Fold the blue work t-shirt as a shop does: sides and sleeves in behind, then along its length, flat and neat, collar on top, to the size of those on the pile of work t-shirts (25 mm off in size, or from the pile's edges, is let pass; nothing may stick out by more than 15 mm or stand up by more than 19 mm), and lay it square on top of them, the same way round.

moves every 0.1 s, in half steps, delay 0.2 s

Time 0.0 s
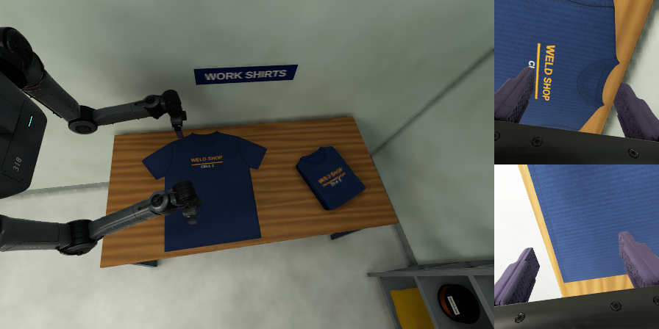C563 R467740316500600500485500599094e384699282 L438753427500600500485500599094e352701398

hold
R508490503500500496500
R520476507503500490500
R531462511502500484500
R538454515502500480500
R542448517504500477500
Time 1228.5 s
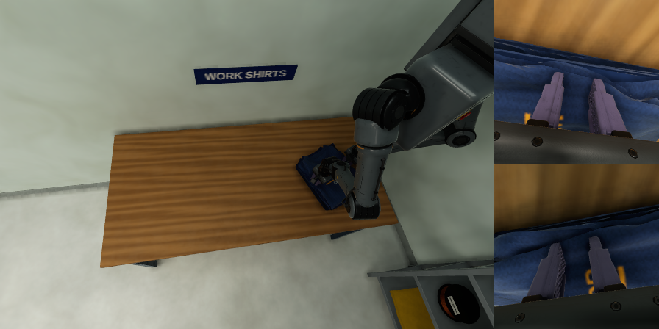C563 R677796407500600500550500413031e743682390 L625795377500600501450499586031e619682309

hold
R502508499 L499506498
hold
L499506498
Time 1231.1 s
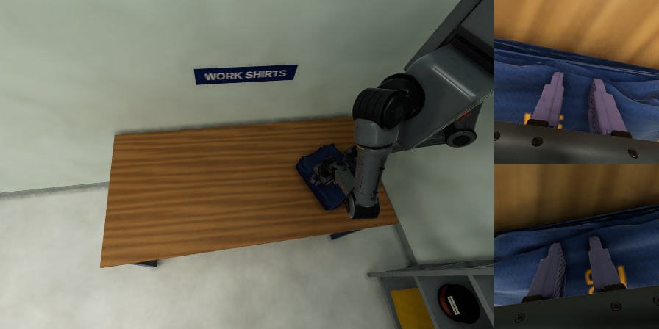C563 R677795407500600500550500413031e743682390 L625795377500600501450499586031e618682309

R499476503 L499476503
R497476503 L497476503
R495474509 L496474510
R492474516 L493474516497502499500
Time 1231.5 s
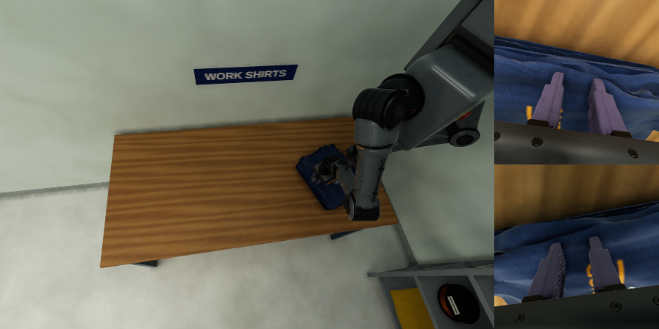C563 R677790407500600500550500413031e746681390 L625790377499600501450499586031e617680307

R488480522 L488480522
R484486524 L486486525
R486492523 L486494525
R486498525 L486498525
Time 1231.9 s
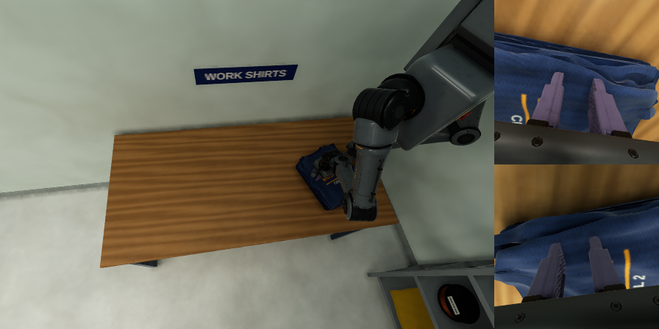C563 R674785412500600500550500413031e746681392 L622785382500600500451500587031e615681308

R486500525 L486500525
R486502525502500499500 L486502525
R486502523 L486502523
R487500521 L488500522
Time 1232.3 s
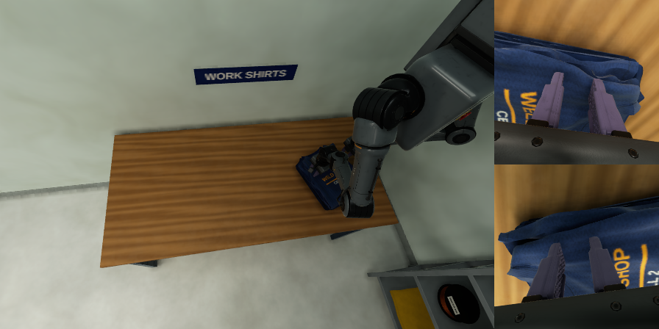C563 R671785417500600501550501413031e744684394 L619785387500600500451500587031e615684311

R489500520 L489500522
R491500519 L492500518
R494500511
hold
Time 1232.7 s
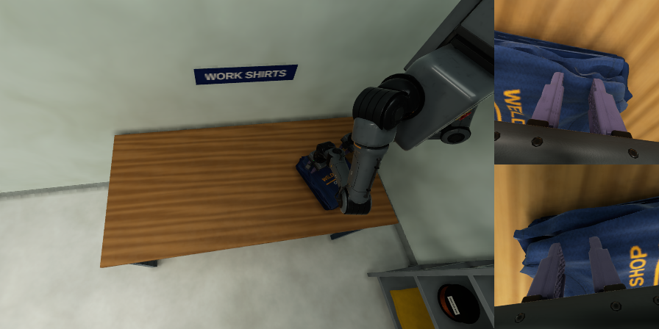C563 R668785421500600501550501413031e741685395 L617785392500600500451500587031e614686314

hold
hold
R500504500 L498504501
R499506498 L501508502
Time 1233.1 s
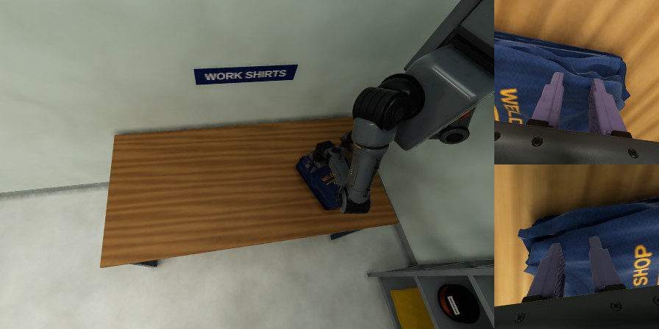C563 R668785422500600501550501413031e741685395 L617785392500600500451500587031e614686314

R497508499 L501510502
R497510499e489502489 L501510502e511502506
R500512500498500501500e489502489 L501510502
R499512498e492502497 L503512501
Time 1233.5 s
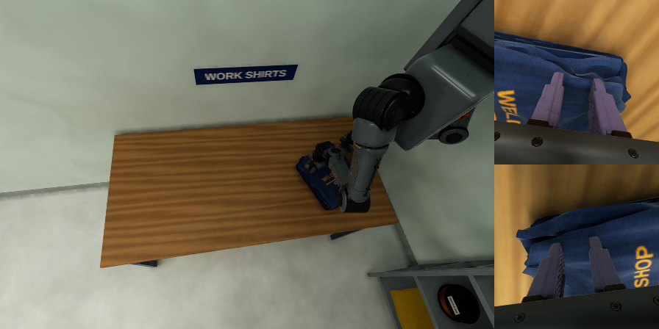C563 R668787422500600501550501413031e740686394 L617787392500600500451500587031e615686316

R500512500e491502499 L503514501
R497514499 L501514502500498500500
R497514499 L502512499
R498512501 L501512502
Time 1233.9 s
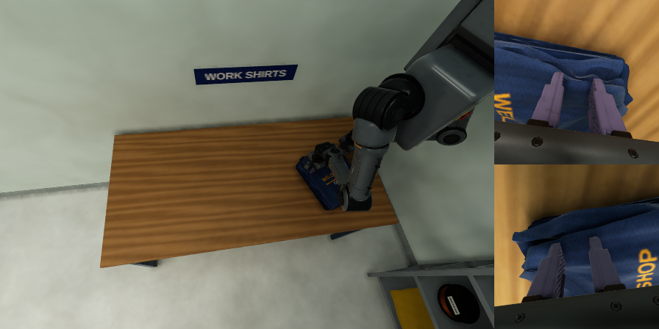C563 R668789421500600500550500413031e738686393 L617790392500600499450500587031e617687317

R500512500 L501512502
R499510498 L501510502
R499508498 L501508502
R497508499 L500508500
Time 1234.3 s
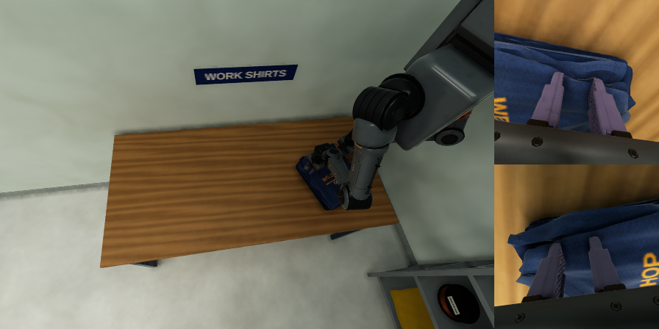C563 R667792421500600500550500413031e736687394 L617792393500600500450500586031e617687319

hold
L500502500
hold
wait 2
R502504499 L500504500
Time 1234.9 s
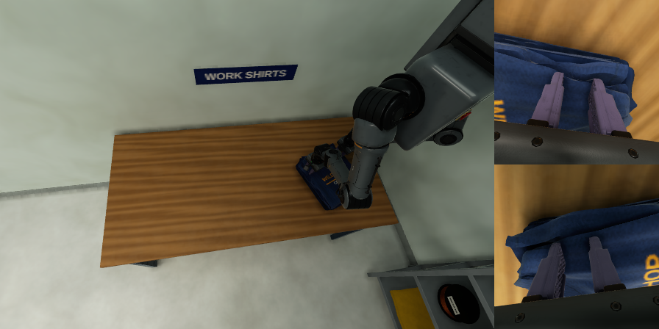C563 R667793421500600500550500413031e736687394 L618793393500600500450500586031e618687319

R502508499 L500506500
R500508500 L500506500
R498508501 L500504500
R500510500 L502506499
R500510500 L502506499
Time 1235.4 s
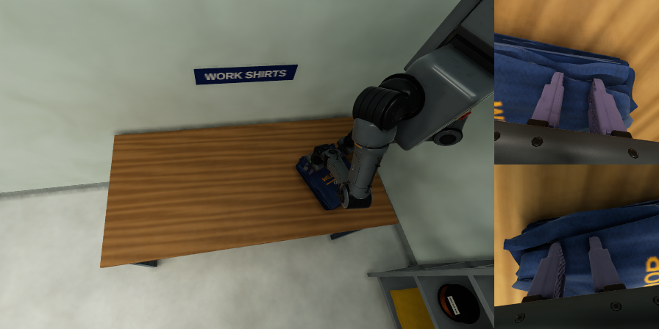C563 R667794421500600500550500413031e735687394 L617794393500600500450500586031e618688320

R501510502 L500504500
R501510502 L500506500
R500510500
L500506500
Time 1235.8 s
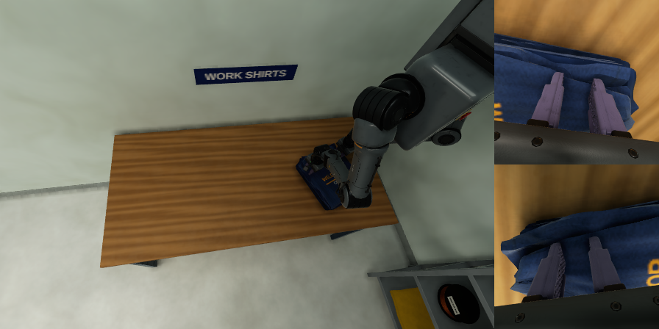C563 R667796421500600500550500413031e734688394 L618795393500600500450500586031e618688320

hold
L499506498
L499508498
hold
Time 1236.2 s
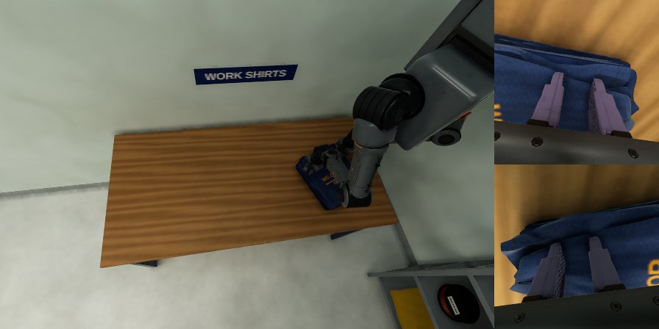C563 R667796421500600500550500413031e734688394 L618795393500600500450500586031e618688320

L499508498
hold
hold
L501510497
hold
hold
L499508498
hold
R501508502 L499510498
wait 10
R500496500 L501498497
R500484500 L501486497
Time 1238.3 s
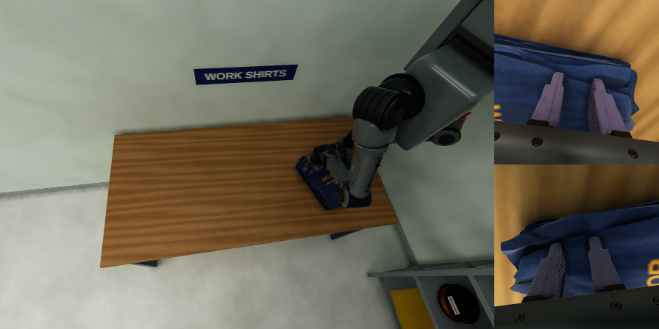C563 R667796421500600500550500413031e734688394 L618796393500600500450500586031e618688321

R501476502 L501478497
R501472502 L501472497
R502474499 L500474500502500499500
R501478497496500502505 L499480498503500497505
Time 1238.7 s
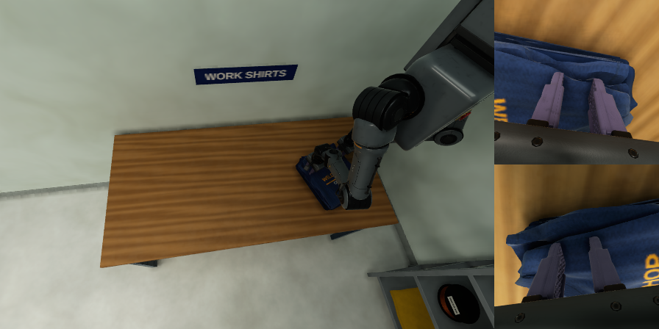C563 R667791422500600500550500413031e737687394 L618791393500600500450500586031e617687318

R502482499494500507500 L500484496505500491500
R506484500494500511506 L499486492506500489500
R514486497493500514500 L495486487508500488500
R519488499492500516506 L491486482509500485510
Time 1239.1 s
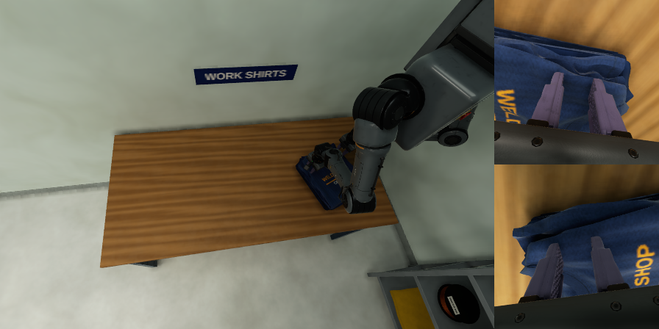C563 R668786421495600497550499413037e740684390 L618787392505600503450500586031e620684314

R523490499492500516500 L486490477509500485500
R527490498491500515504 L486492477509500485515
R527494498491500515500 L486494477509500485500e549486510
R527498498492500516505 L486496476507500486505
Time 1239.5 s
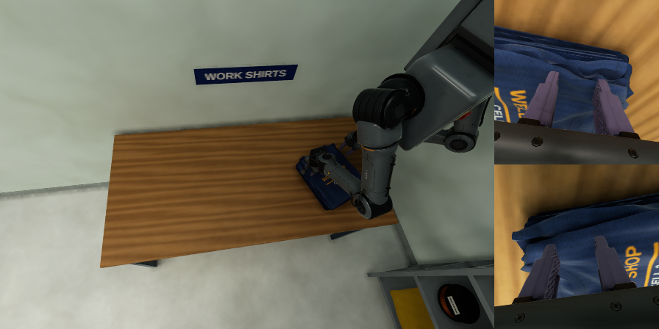C563 R673784421484598490550499413047e740679379 L615784387516598510450499586046e630679311

R527500498493500514500e487494479 L489498474507500484500
R526502496493500514505 L489502474508500484505
R526504496491500515500 L488504475509500485500
R531504496491500515506 L489504474507502486505
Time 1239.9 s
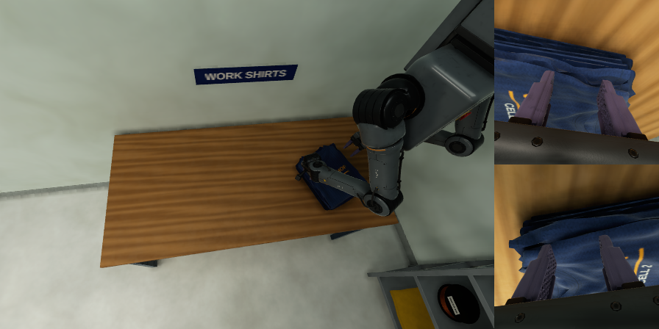C563 R679784420473595484550500413057e737677375 L612784382527595516450500586056e637679315

R531506496493500514500 L491506473507502486500
R531508496493500514505 L490508471509500485506
R531508496491500515500 L490508471509500485500
R531508496491500515505 L489510472507500486505
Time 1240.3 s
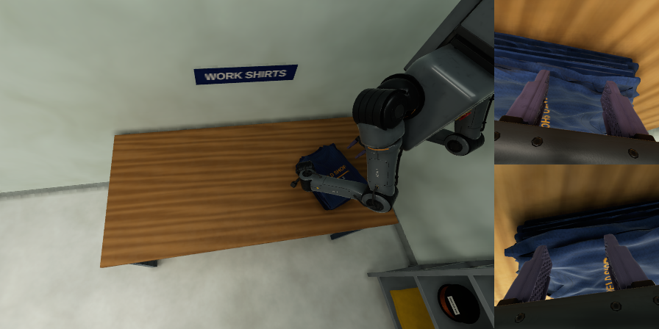C563 R686785419463590479550500413068e739678377 L610785375537590522450499587067e634681317

R531510496492500512500 L489510474507500486500
R529512497492500512505 L489510474507500486505
R525510498493500514500 L490510476507500486500
R525510498493500514504 L491512478507500486504
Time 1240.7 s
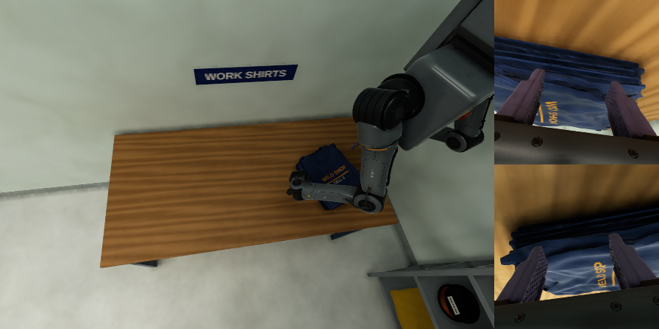C563 R692787418454585473550500413078e743680383 L608787369546585527450499587077e627684317

R522512495494498511500 L494512479507500486500
R520512496494498511504 L492512481506500489504
R518512497494500511500 L493512483506500489500e454508497
R517514499494500511503 L494512485506500489504e449506497
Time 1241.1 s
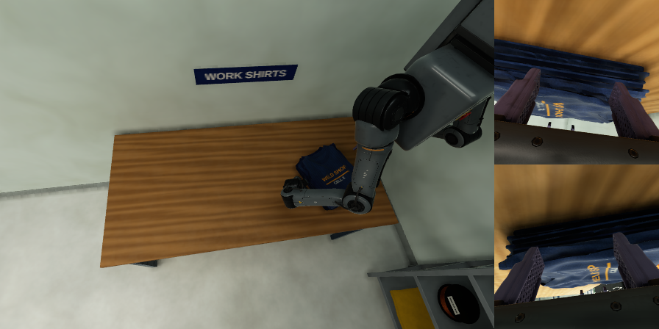C563 R697789417446578469551500414086e745681390 L606789365554578532450499586085e618687317

R514516498494500511500 L492514486506500489500e451506501
R513516499495500509503 L494516490505500491500e452506504
R510514498495500509500 L496516491505502491500e455506506
R510516498495500509500 L496516491503500492504e456506509
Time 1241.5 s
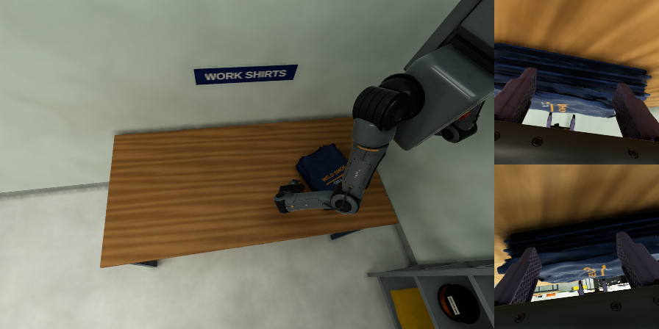C563 R700792417440572465550500414092e746684398 L605792362560572535450499586089e607688317

R509516501496500506500 L497514493503500492500e459504510
R506512500496500506500 L497512493504500494500e463504511
Le479502506
R503502501
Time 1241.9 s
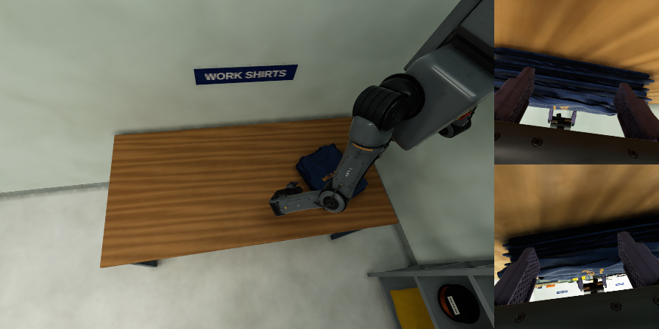C563 R702795417436567463550500413092e745686405 L604796360564567538450499586093e598689319

hold
L500502500
hold
hold
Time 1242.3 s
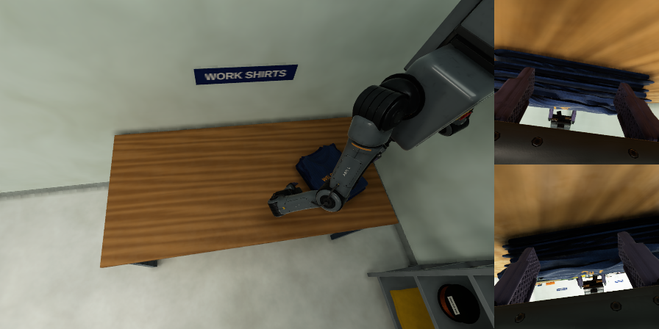C563 R703796417436567463550500413092e745686406 L604796360564567538450499586093e597689320

hold
Le485496491
Le473490481
Le467486477
Le465486478
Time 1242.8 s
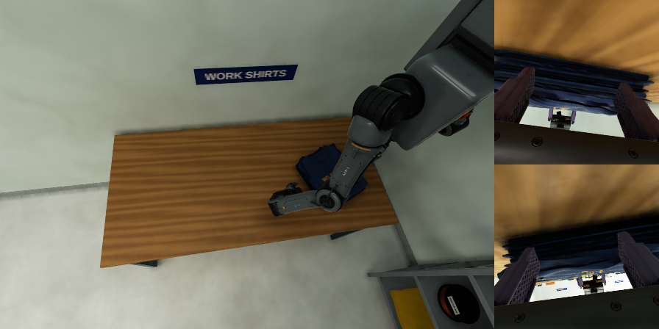C563 R703796417436567463550500413092e745686406 L604796360564567538450499586093e594688318

R500500500 Le464486480
Le463484485
Le461484488
Le459484489
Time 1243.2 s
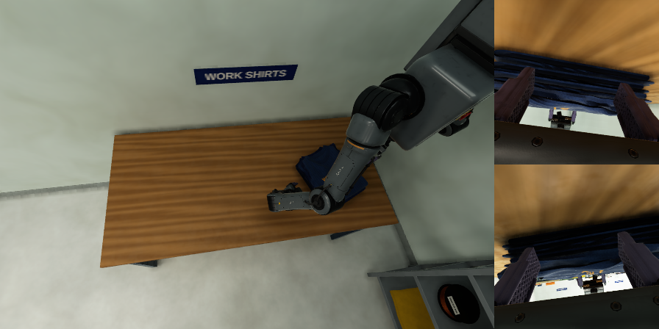C563 R702796417436567463550500413092e745686406 L604796360564567537450500586093e587684313

Le459484491
Le460484493
Le460484497
Le459484500
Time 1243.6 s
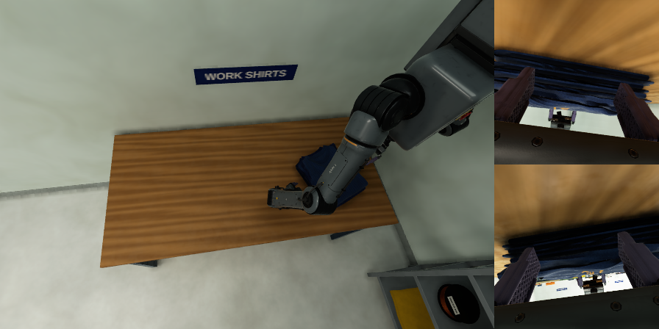C563 R702796417436567463550500413092e744686406 L604796360564567538450500586093e578681311

Le460486503
Le466488505
Re512496508
Re528490516
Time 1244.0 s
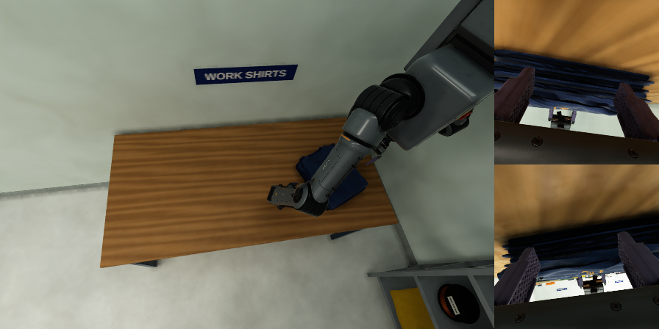C563 R702796417436567463550500413092e744686406 L604796360564567538450500586093e569677312

Re535486522
Re534484525
R500500500e533484528
R500500500e532484530
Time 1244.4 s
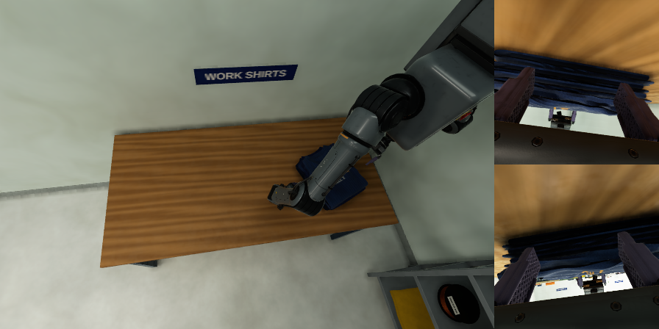C563 R702796417436567463550500413092e751683411 L604796360564567538450500586093e569677312

Re528484532
Re524484533
Re523484534
Re521484537
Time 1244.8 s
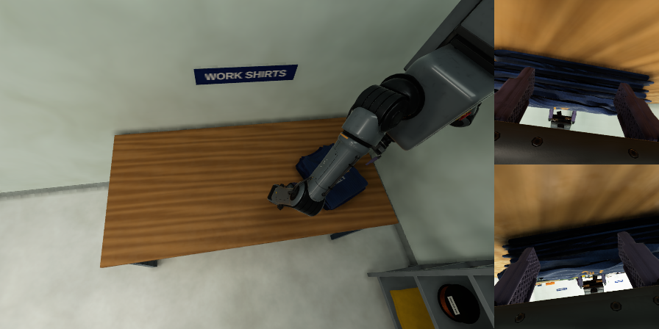C563 R702796417436567463550500413092e757680418 L604796360564567538450499586093e569677312

Re518484538
Re515486537
Re513486538
Re509488537
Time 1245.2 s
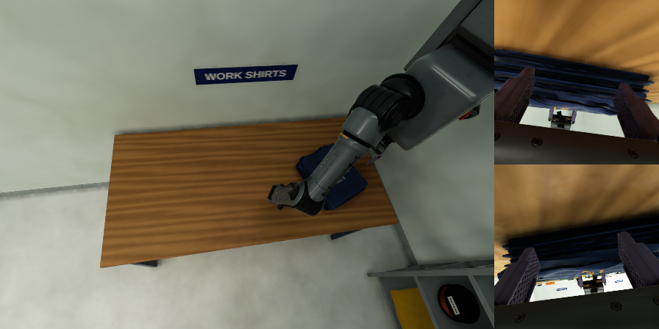C563 R702796417436567463550500413092e761676426 L604796360564567538450499586093e569677312

Re505488539
Re503490538
R500500500e502490536
Re500492537
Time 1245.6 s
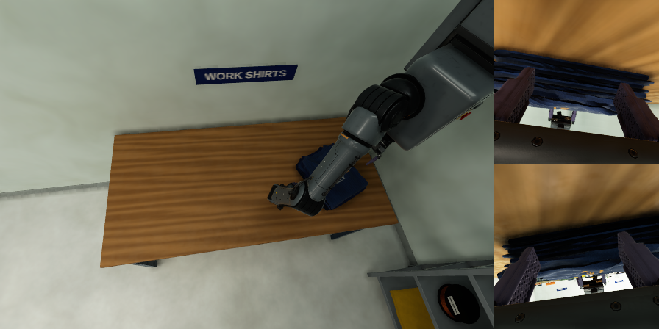C563 R702796417436567463550500413092e762674434 L604796360564567538450499586093e569677312

Re495494536
R500498500e496492532 L500498500
R500490500501498497500e505488522 L500490500499500503500
R497482499504498494500e515480511 L500482500496500506500
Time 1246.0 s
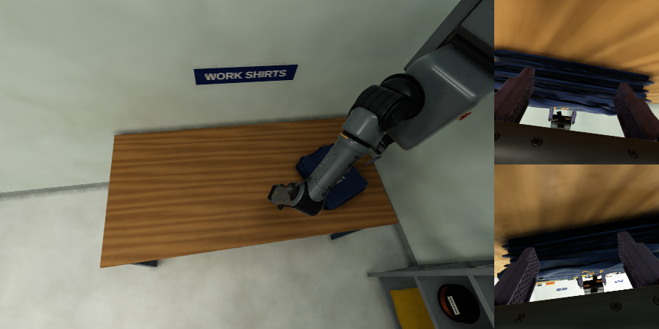C563 R702796417436567463550500413092e762672442 L604796360564567538450499586093e569677312

R497476497506500493500 L500476500494500507500
R498474496505502491500 L500474500495500509500
R499472498504500490500 L501470502495500509500
R496468500505500491500 L503468501493500509500
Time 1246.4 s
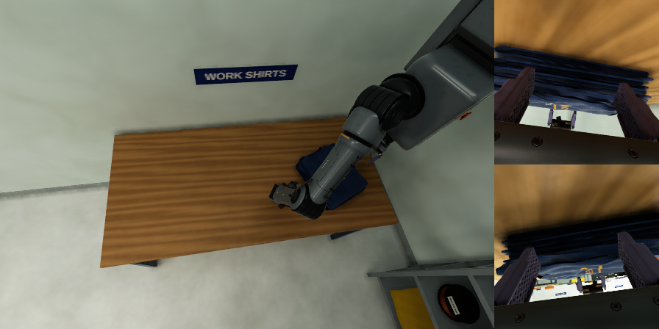C563 R702792417439571465550500414092e766667444 L604792360561571536450500586093e568672306

R494466500507500491500 L502466504494500511500
R497464497506500489500 L503464501494500511500
R496462495506500489500 L503462501494500511500
R494462496508500488500 L503462503495500513500
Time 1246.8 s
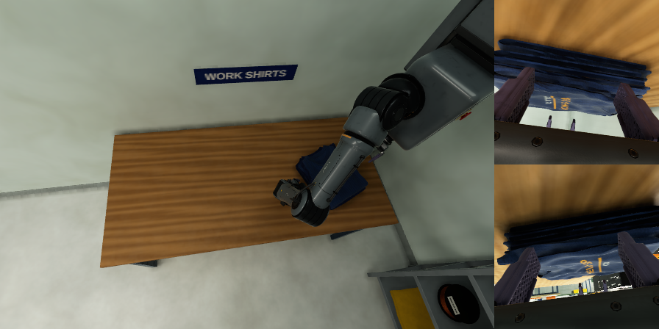C563 R701784417445577468550500414092e771660446 L605784361555577532450500587093e566665299

R495460498507500486500 L503460503493500514500
R495458498507500486500 L505458502492500512500
R492458497507500486500 L503458503493500514500
R491458495507500486500 L505458502491500515500
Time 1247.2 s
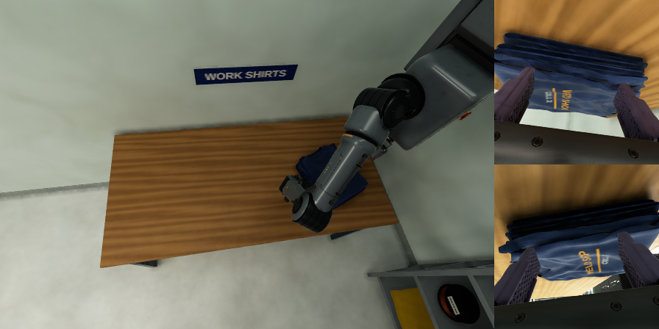C563 R700776416453584472550500414092e774654448 L605776361547584527450500587093e564658294

R492458497509500485500 L504456505491500515500
R493456499509500485500 L506456504493500514500
R492456497507500486500 L506456504493500514500
R491458495507500486500 L507456506491500515500
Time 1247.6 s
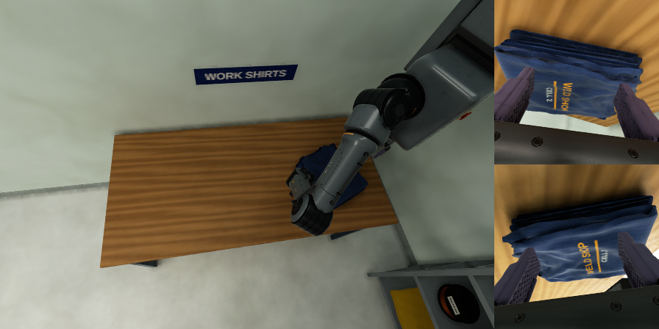C563 R699766415463590478550500414092e776649450 L606766362538590521450500587093e562653292

R491458495509500485500 L507458506491500515500
R491456495509500485500 L509458505493500514500
R490458496507500486500 L509458505493500514500
R490460496507500486500 L507458508493500514500
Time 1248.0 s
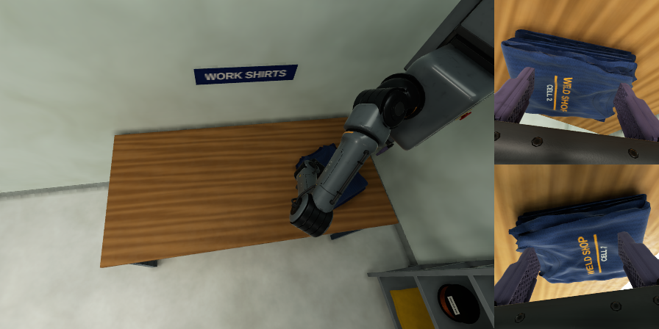C563 R697756414473595484550500414092e777648451 L608756363527595515450501586093e561650291

R488460496507500486500 L509460507493500514500
R490460496507500486500 L511462506493500514500
R490462497508500488500 L509464507492500512500
R492466497508500488500 L507464508492500512500
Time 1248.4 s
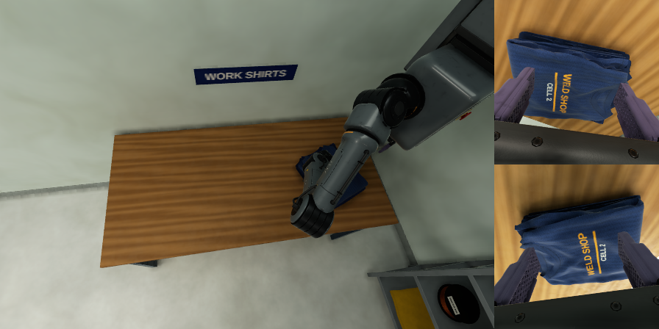C563 R694747413483598490550500414092e776650450 L610747364517598510450500586093e562651290

R491468495506500489500 L509466507492500512500
R491468495506500489500 L511470506494500511500e552532496
R490470497506500489500e499528460 L509472507495500509500e582534484
R487474495505500491500e504532431 L508474503495500509500e608528479
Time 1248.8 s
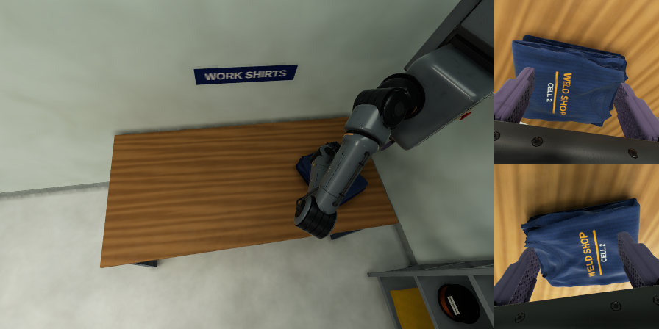C563 R693739412492600495550500414092e775654447 L612739366508600504450500586093e569657290

R479476487500498496500e501542392 L508478503495500509500e614524483
R488480496502500495500e495542351 L506482504496500506500e609524492
R509490505505502491500e494524370 L501488502498500505500e580516500
R515498505e495508440 Le535508501
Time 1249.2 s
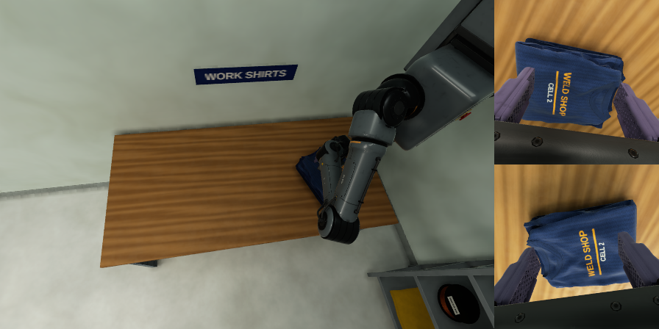C563 R689733411497600498551500414092e776661424 L613734367502600501450500586093e593662287

R504500505
L500500500
hold
hold
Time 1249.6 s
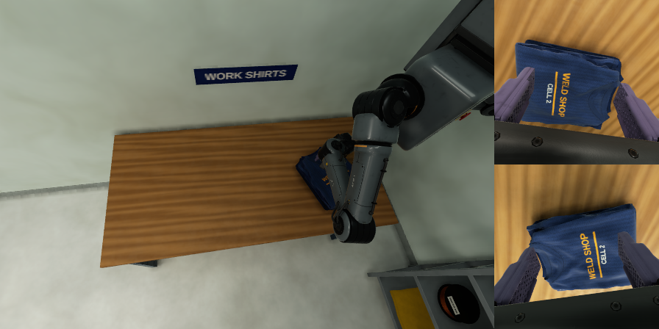C563 R691733412500600500551500414092e775662416 L613733367500600500450500586093e596663287

R496502500501496502500 L501502502502504499500
R493506499502490504500 L502504504504510498500
R492508501500486506500 L499508507506516498500
R492508501501482508500 L503510507507518497497e375512553
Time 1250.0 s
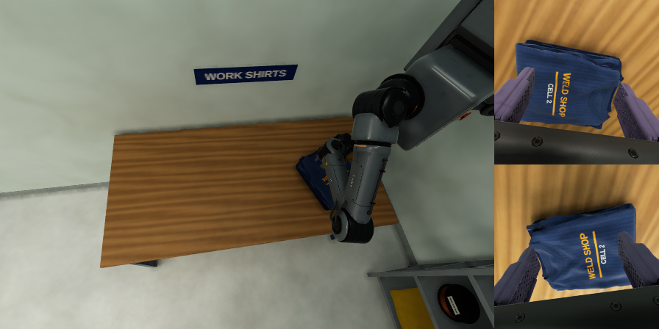C563 R690733412499600500552501415092e774664421 L613733367501600501452499588093e591664288

R493508499500484506500e463518606 L506508508507516497507e358512571
R494508500500490504500e465514579 L502504510506512498500e388504570
R500506496499494503500e473510554 L506506498501508497500e411496562
R501504497501494502500e471508551 L500506496501506497500e415490563
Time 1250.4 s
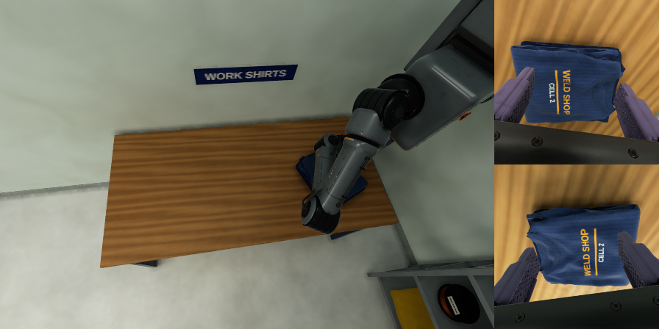C563 R688734412494600501562505421092e767667441 L614734370502600506463495593090e565667301

R495504498499494503500e463510556 L505504507503506497500e416486574
R494504496499494503500e454508562 L509502507503508497500e415480582
R501506502501494502497e450502564 L497504497502506499503e418464579
R491504495499494503507e437504573 L493506492500504500500e431464569
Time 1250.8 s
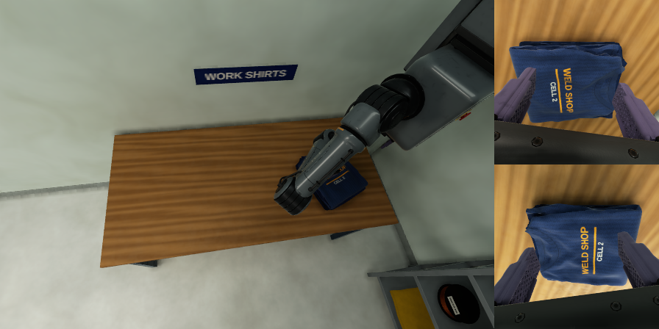C563 R687735411492600501565506424092e759669453 L615735370504600508467494594090e547664317

R481502486496494506500e416502584 L499504498501506497495e451470559
R490504491497494503500e402488594 L503502501503506497500e459472553
R510508509502492499500e398470598 L495504498502506499500e463470547
R511506511502492499500e402464583 L495504498502506499500e473472539
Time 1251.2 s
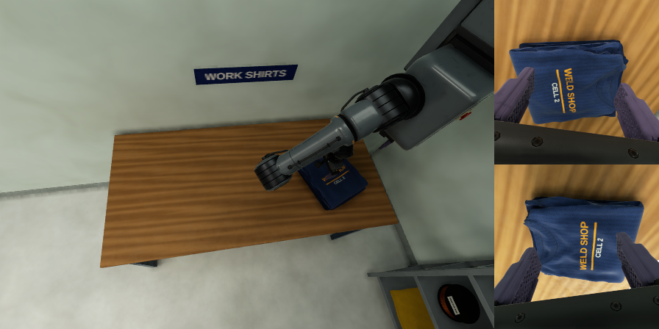C563 R685736410488599500568508427089e741669471 L614736370505599509471493596093e535657331

R500504500498494501500e409466563 L500504500502506499500e481480532
R498504496498494501500e413466551 L502504499502506499500e486486529
R505504507502494499500e424462546 L498504501503506501500e485488528
R506504510502496499500e474470526 Le492490516
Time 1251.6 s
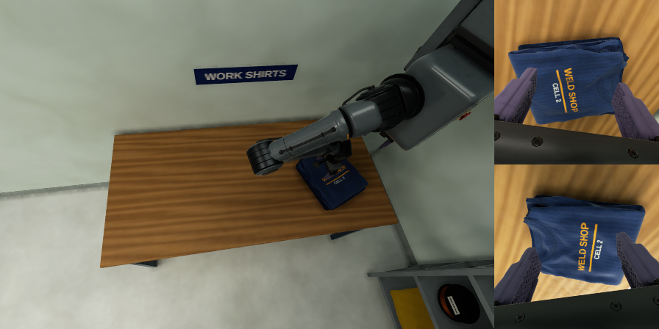C563 R686737411488599500572509431089e721661487 L614737370505599510476492597088e530653338

Re528484506
Re550492497
Re548492496 L500500500
Re540492497 L498500501
